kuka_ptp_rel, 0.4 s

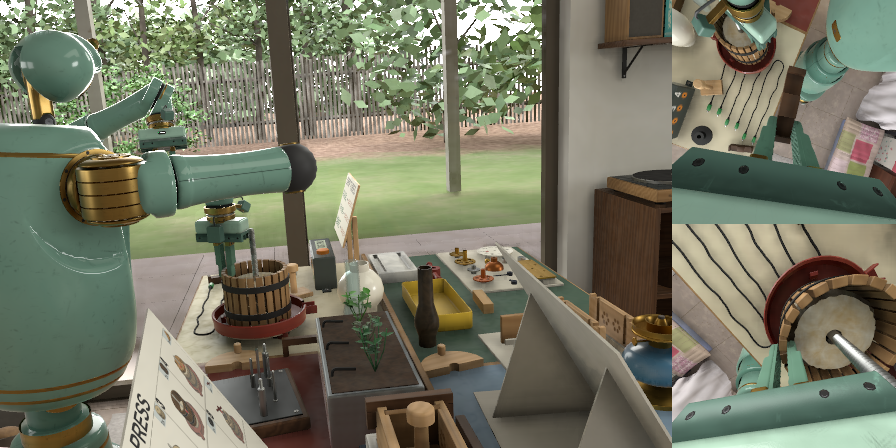R joints 97 18 -99 107 117 -98 91, 407 -26 938, 0 0 -100, 47 -88 0, 11. L joints 104 51 -72 106 163 -126 -15, 418 193 1138, -18 -29 -94, -85 53 0, 21. Torso joints 318. Base. Camera -366 -1143 1332, 70 68 -22, 69 -72 -7

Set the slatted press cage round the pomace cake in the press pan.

R: PTP_REL {A1 -0.29, A2 -0.23, A3 -0.01, A4 -0.78, A5 -0.20, A6 0.07, A7 -0.54}
R: GRIP(0.0)
L: PTP_REL {A1 0.00, A2 -0.04, A3 -0.01, A4 -0.05, A5 -0.01, A6 -0.01, A7 -0.01}
L: GRIP(0.5)
